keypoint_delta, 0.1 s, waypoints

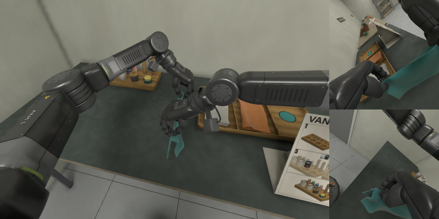R 25 399 290, -2 100 1, -97 -2 25, 0, tips 16 42 122, 22 57 125, 5 54 124, -10 43 56, -22 42 51. L 70 398 480, 2 100 0, -97 2 24, 1, tips 17 -41 122, 25 -59 126, 5 -56 125, -10 -43 56, -22 -42 51. Base. Head 14 43. Camera 591, 0 71 71, 100 1 0

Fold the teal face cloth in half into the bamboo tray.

R501500502500501499500501499t502520491i499488495m500490495r500500500l501499501 L502501502504499498495499500t501479490i496515494m500511494r500501500l501501500 B620391478 E499500
